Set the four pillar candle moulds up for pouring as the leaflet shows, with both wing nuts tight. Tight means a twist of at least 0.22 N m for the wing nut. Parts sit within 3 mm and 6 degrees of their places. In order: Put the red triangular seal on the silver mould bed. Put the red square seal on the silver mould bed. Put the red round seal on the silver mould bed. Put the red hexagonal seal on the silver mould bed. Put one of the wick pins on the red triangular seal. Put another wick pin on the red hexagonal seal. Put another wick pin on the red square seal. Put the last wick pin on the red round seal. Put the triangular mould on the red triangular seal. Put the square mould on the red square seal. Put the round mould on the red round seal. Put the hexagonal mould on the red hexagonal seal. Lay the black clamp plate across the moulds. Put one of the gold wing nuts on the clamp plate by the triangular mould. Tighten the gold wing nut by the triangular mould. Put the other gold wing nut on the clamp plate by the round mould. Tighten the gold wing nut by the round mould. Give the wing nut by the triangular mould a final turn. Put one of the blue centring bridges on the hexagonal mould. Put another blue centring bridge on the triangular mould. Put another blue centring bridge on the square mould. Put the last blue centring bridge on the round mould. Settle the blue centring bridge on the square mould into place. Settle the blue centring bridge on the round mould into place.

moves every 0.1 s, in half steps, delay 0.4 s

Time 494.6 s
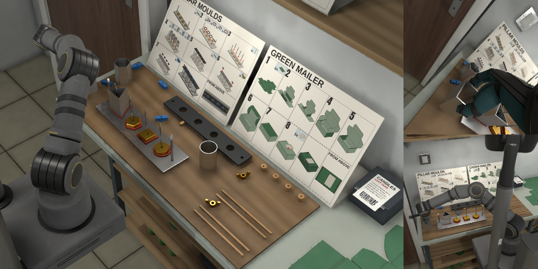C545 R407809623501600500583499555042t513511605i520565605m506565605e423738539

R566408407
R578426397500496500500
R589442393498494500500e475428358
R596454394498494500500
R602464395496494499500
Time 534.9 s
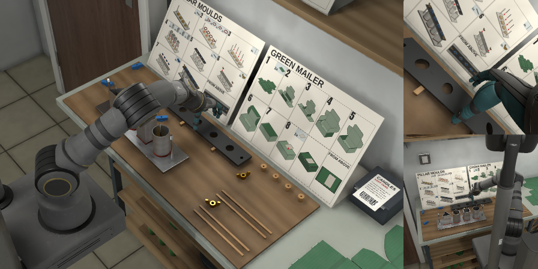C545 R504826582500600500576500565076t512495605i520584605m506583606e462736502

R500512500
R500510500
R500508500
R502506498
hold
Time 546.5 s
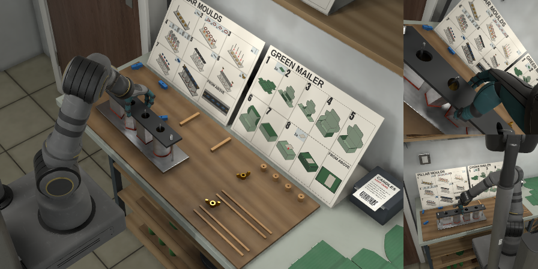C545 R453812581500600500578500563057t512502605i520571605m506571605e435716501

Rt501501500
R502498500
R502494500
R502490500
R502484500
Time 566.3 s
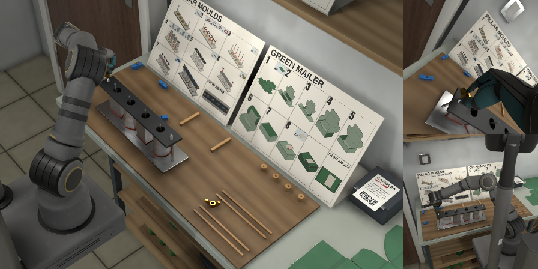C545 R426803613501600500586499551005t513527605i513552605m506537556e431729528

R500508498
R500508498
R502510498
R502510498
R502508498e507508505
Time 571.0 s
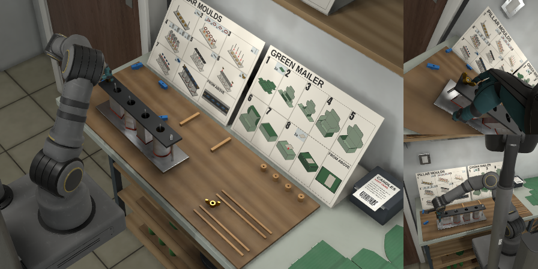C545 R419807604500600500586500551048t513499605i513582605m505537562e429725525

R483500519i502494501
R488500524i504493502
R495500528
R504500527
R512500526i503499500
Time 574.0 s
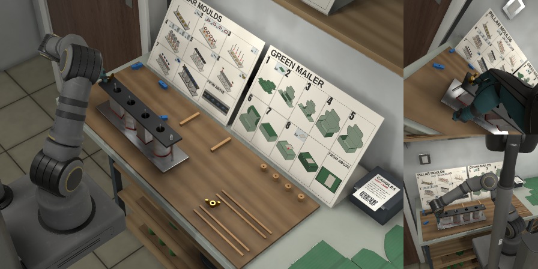C545 R415807606500600500586500551046t513499605i510579605m505537562e428727528

R521500518
R526500512i502504500
R530502505i502506500
R531502499i501507499
R530500493i500507499
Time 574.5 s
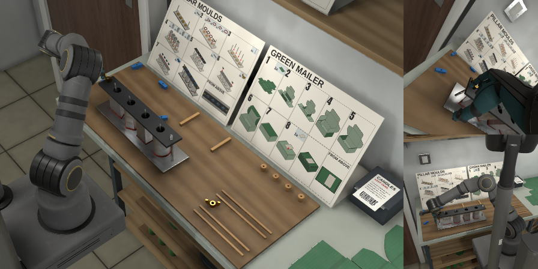C545 R415807610500600500586500551043t513499605i513573606m505537562e428730530

R525500486i500507499
R522498479i499506499e513490484
R516498478i499506499
hold
Ri498503499
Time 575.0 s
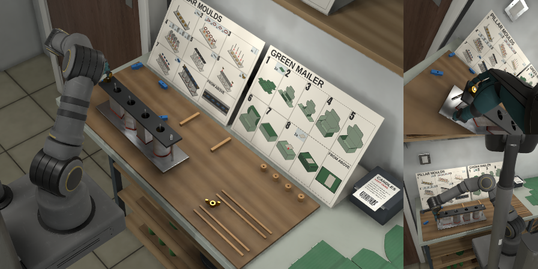C545 R420807611500600500586500552045t513499605i515577606m505537562e429729529

Ri498501499
Ri498499499
Ri497499499
Ri497498500
Ri496498500
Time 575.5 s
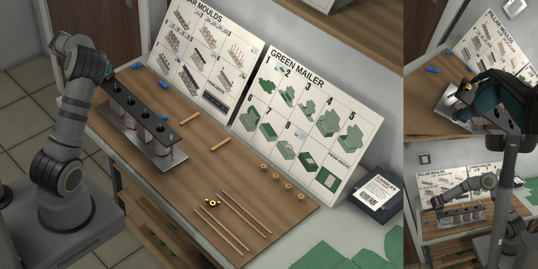C545 R422807608500600500586500552048t513499605i515583605m505537562e431728527

Ri497497500
hold
hold
Ri499497501
hold
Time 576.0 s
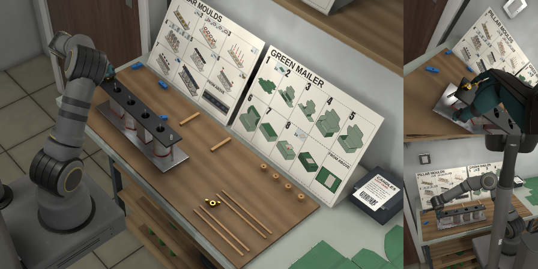C545 R422807608500600500586500552047t513499605i513581604m505537562e431728527

R501498494
R500498486
R497498479i500497501
R492498476
R488498476
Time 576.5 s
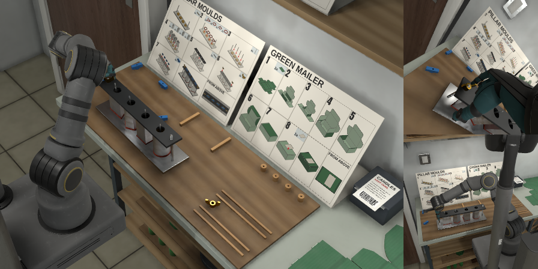C545 R422807608500600500586500551047t513499605i512580605m505537562e431728527

R483498479
R478498484
R475500492i500496500
R474500498
R475500504i501495500
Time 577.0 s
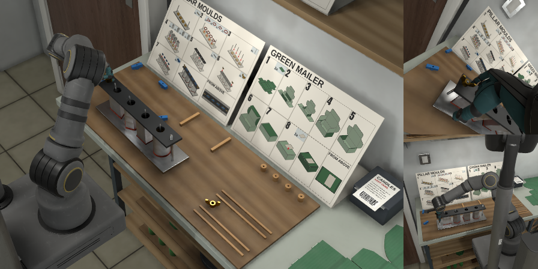C545 R421807605500600500586500551047t513499605i512580606m505537562e430726525

R476498510500500502500
R479498517
R484498522
R492500525500500500500
R499500528i502498501
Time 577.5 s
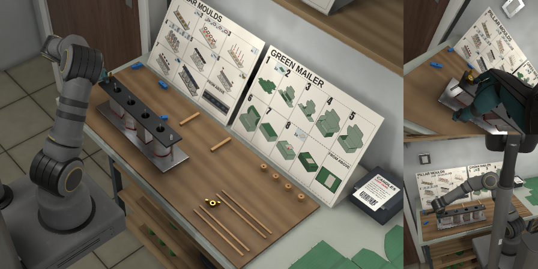C545 R416807604500600500586500551046t513499605i512579605m505537562e428726526

R508500528
R514500525i502501501
R519500519i502503500
R524500514
R527500508i502505500
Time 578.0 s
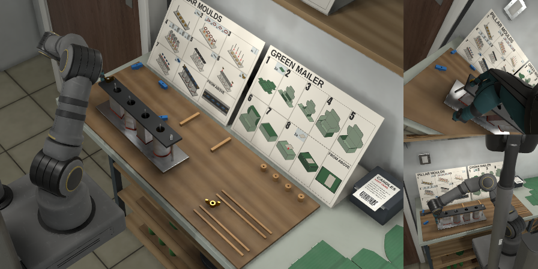C545 R414807608500600499586500550044t513499605i512575605m505537562e427729530

R530500501i501506499
R531500495
R528500488i500507499
R525500482i499507499
R520500477i499507499
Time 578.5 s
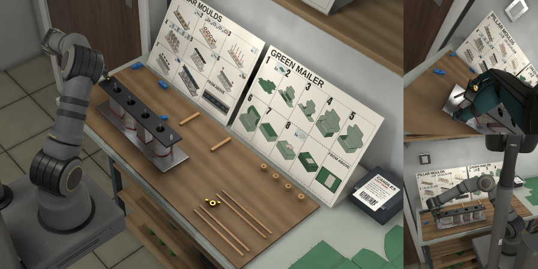C545 R417807611500600499586500551044t513499605i514574607m505537562e428730530

R513500472e509488481
R507500471i498504499
R499498471i498501499
R492498474i497499499
R485498477i497497500
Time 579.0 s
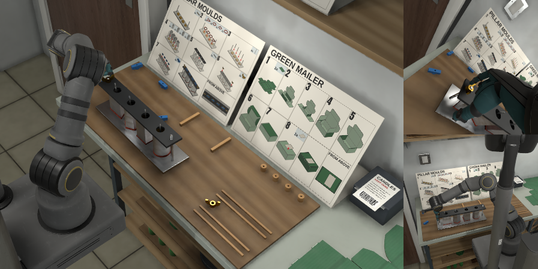C545 R421808609500600500586500551047t513499605i515581606m505537562e430728527

R481498483i497496500
R475498490i497495501
R474500496i498493501
R473500504i499493501
R476500510i500492501
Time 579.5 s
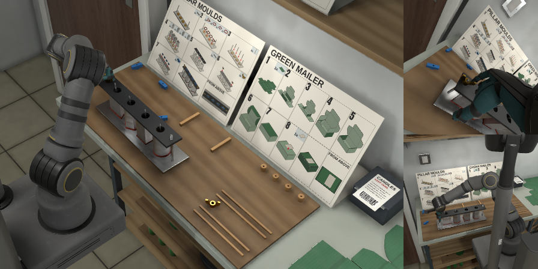C545 R420808604500600500586500551049t513499605i513585604m505537562e430726525

R479498515i501492501
R485498520
R490498525i503494502
R496500526
R504500527
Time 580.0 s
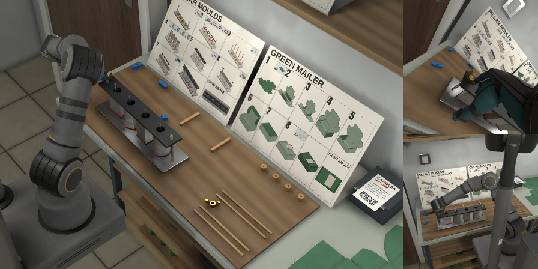C545 R416808604500600499586501551047t513499605i510581604m505537562e428727527

R510500524i503499501
R519500521i503501500
R524500516i503503500
R527502510i502504499
R528502503i502506499
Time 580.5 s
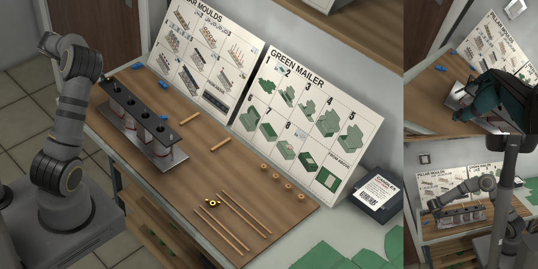C545 R414808609500600499586500550044t513499605i511574606m505537562e428729530

R529502497i501507499
R528500488i500508499
R527500482i500508499
R522500477i499507499
R514498474i499507499
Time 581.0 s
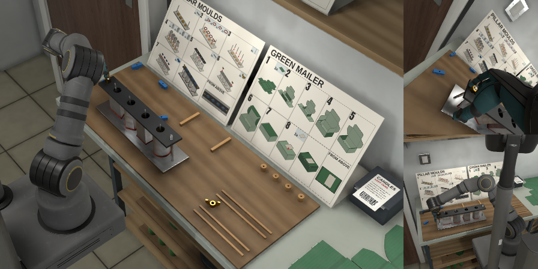C545 R418808611500600500586500551043t513499605i515573606m505537562e429730530

R508500473i497505499
R501498472i496502499e505488485
R494498475
R487498478i497498500
R485496481i497496501
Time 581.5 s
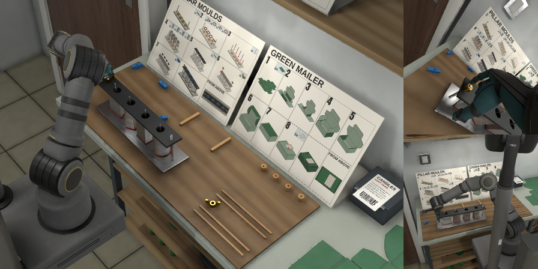C545 R421808608500600500586500551048t513499605i516582605m505537562e430727527

R492494489i497494501
R497486493i498493501
R500478498i499492501
R500470498i500492501
R500466500i500492501
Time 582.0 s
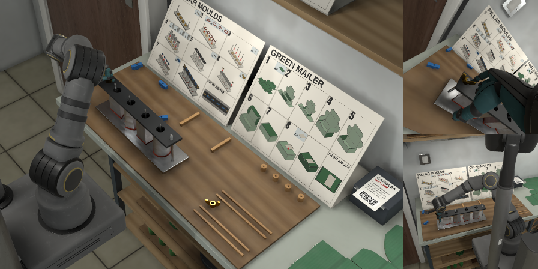C545 R420808604500600500586500551049t513499605i513586604m505537562e430726525

R500470500
Ri501496501
Ri501502500
R502496498i501504500
hold
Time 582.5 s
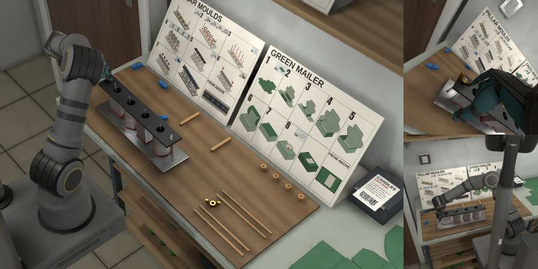C545 R420803604500600499586501551045t513499605i511577605m505537562e429724523

hold
hold
hold
R518482491500498500500t500501500i501499500
R537468482500496500500t500506500i501494500
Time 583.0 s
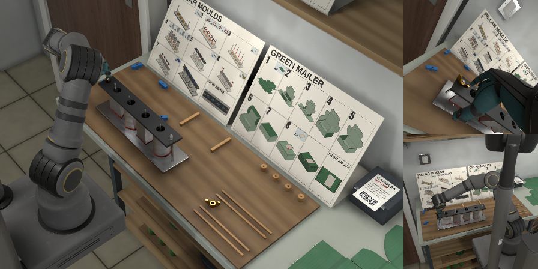C545 R420802604500600499586500551046t513499605i512579605m505537562e429724523

R568460467500492500500t500511500i500489500
R595464453500488500500t500511500i500489500
R615478440500482500500t500510500i500489500e497458406
R625494429500478500500t500509500i500490500e487460405
R631506420500476500500t500508500i500495500
R630510414500474500500t500500499i500496499
R627512407500474500500t501514497i502483496m500500499
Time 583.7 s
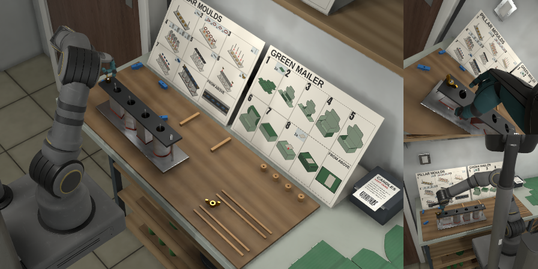C545 R430796599500600500584501555031t513509605i513568606m505537562e429717511

R623512405500472500500t500502500i500499500m500500501
R615512407500472500500t501511498i501491498m500500499
R606510412500474498500t499497501i498508502m500500501
R597508415500474498500i499505501
R589508415501476496500t499495501
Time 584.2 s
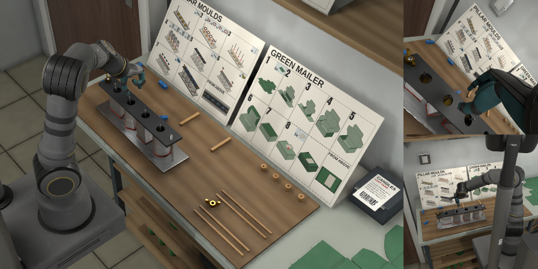C545 R454798583499600499573501568012t513521604i514553604m505537562e422711496

R585508417501476496500
R584516408502474498500
R588524399502472498500
R587538389502470498500
R586550386500470498500e587520437
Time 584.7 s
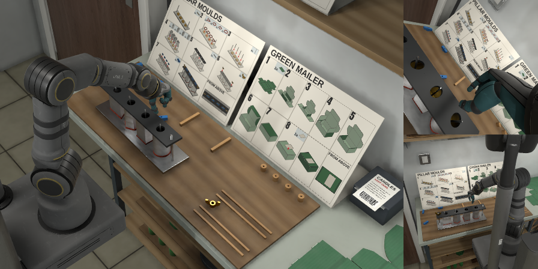C545 R473800566499600499560502580015t513520604i513559605m505537563e419711492

R580562383500472498500
R574568382500474500500
R568570380500476500500
R565572379500478500500
R558570380500480500500
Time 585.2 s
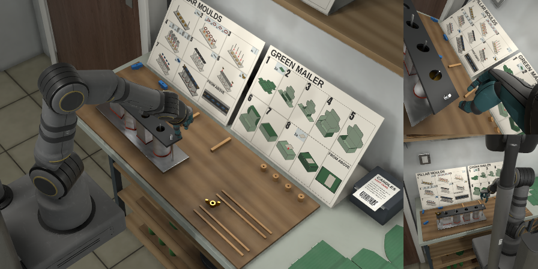C545 R490807545500600500544500590016t513519604i513559605m505537563e432713484

R553568385498482500500
R543560400498486500500
R534548418498490500500
R521534445
R511518469
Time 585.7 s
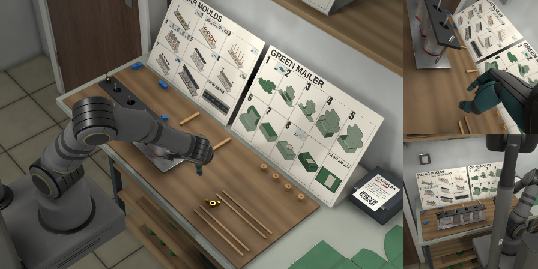C545 R503820522499600500529500596016t513519604i513559605m505537563e447723468

R504508487500498500500
hold
hold
hold
hold
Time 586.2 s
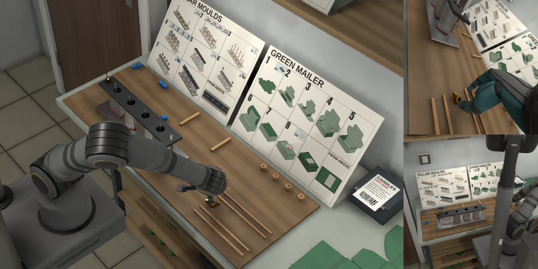C545 R508828509500600500524500597016t513519604i513559605m505537563e451728462

hold
R502500502
hold
R501500504
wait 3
R500508500500502500500
R498518500500504498500
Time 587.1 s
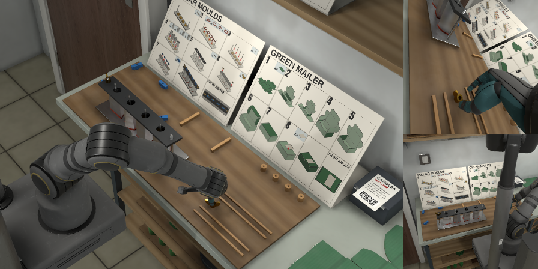C545 R509828509500600500523500597016t513519604i513559605m505537563e451729462

R498528500
R498532500
R500528502
R500522502
R502514500
hold
